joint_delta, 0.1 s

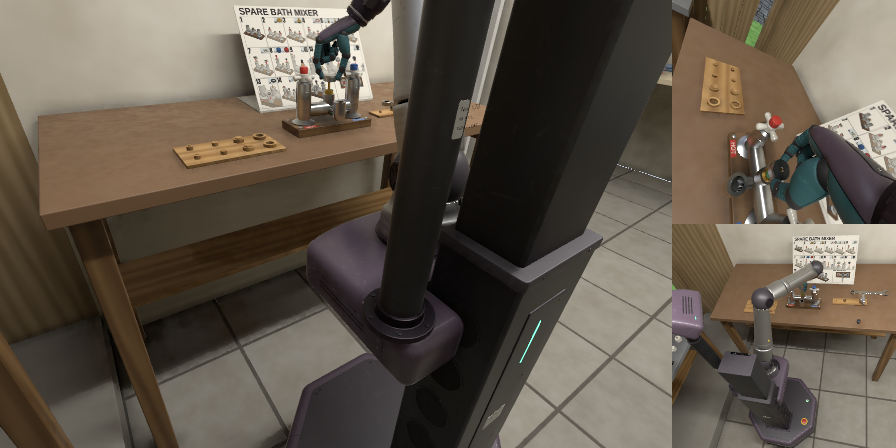R joints 16 24 -19 78 46 78 -92, 544 -137 975, 0 0 -100, 64 77 0, 14, tips 15 27 124, 15 68 125, 7 45 63, -10 42 56, -22 41 51. Torso joints 512. Base. Camera -275 412 1151, 68 -50 -53, -56 -83 5

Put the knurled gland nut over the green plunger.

R500502501510502491492486t501514496i503487496m500500500r500499500l500500500
